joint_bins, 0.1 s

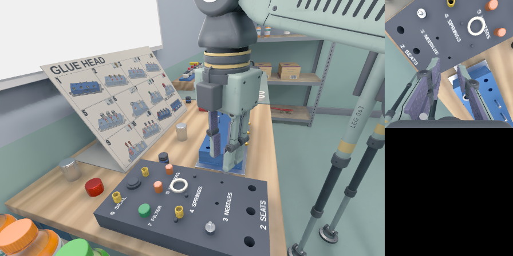R joints -40 106 71 104 -111 -104 -84, 667 -113 76, -1 0 -100, 26 -96 0, 29. Torso joints 587. Base. Camera 828 105 277, -37 -80 -48, -89 45 -6

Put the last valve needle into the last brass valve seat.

123 131 135 120 128 133 142 61 129 128 128 128
